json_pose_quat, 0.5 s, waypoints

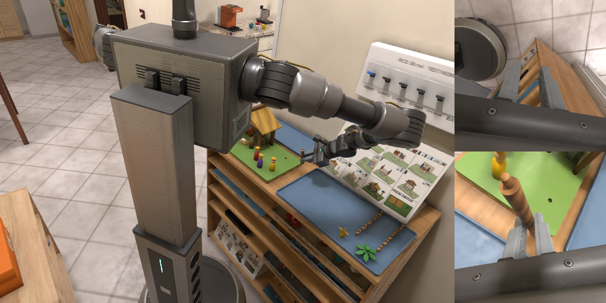R 446 -328 105, 18 72 -67, 86 22 46, 13. L 421 381 134, 1 0 -100, 100 -4 1, 25. Base. Camera -609 -432 862, 73 33 -59, 43 -90 4
{"right": {"position": [0.446, -0.328, 0.105], "rotation": [0.128, -0.495, -0.769, -0.383], "gripper": 0.013}, "left": {"position": [0.421, 0.381, 0.134], "rotation": [0.002, 0.721, 0.693, 0.001], "gripper": 0.025}, "base": [0.000, 0.000, 0.000]}

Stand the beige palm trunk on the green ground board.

{"right": {"position": [0.513, -0.249, 0.102], "rotation": [0.261, -0.690, -0.583, -0.339], "gripper": 0.000}}
